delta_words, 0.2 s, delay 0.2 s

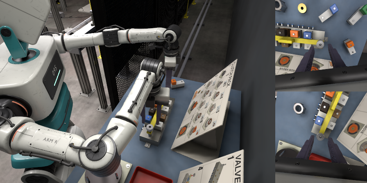R 28 607 490, -1 100 0, 99 1 -15, 46. L 127 607 727, 0 100 0, 14 0 99, 46. Base. Camera 1606, -3 67 74, 100 4 0

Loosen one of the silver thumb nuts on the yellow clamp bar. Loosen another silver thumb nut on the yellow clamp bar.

R left 2 down 20 near 1 ccw 4 tipright 1 L left 2 down 20 near 2 tipaway 0 B500500500
